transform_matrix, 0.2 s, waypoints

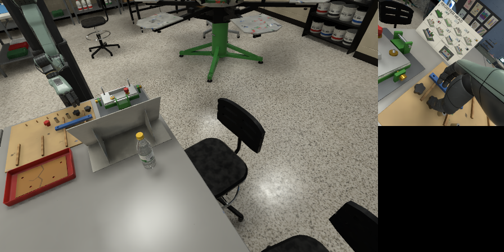R 597 -82 1019, 0 0 -100, 100 2 0, 46, tips 20 24 149, 31 89 150, 8 89 150, -13 48 79. Base. Camera 1830 -144 1747, -57 42 -71, 64 76 -7
matrix: -0.024 1.000 0.001 0.597 1.000 0.024 0.002 -0.082 0.002 0.001 -1.000 1.019; gripper: 0.046; thumb: 0.020 0.024 0.149; index: 0.031 0.089 0.150; middle: 0.008 0.089 0.150; ring: -0.013 0.048 0.079
base: 0.000 0.000 0.000

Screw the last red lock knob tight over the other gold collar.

matrix: -0.180 0.984 0.001 0.585 0.984 0.180 0.002 -0.135 0.002 0.001 -1.000 1.015; middle: 0.008 0.090 0.149
